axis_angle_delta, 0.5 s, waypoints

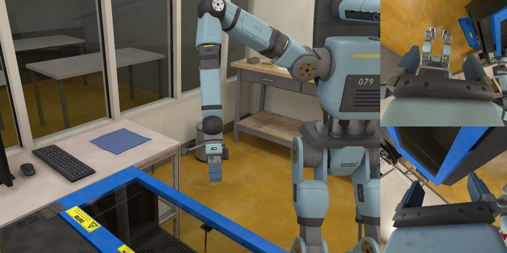R 381 -646 1072, 61 2 -79, -79 11 -60, 94. L 573 -8 1513, 0 0 -100, 0 -100 0, 94. Camera 1317 -769 1664, -92 4 -40, 4 100 1

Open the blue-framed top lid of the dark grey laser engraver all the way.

right position: -5.4 -2.1 -6.5; rotation: -0.09 -0.41 -0.91 34.9
left position: -0.1 -0.1 0.1
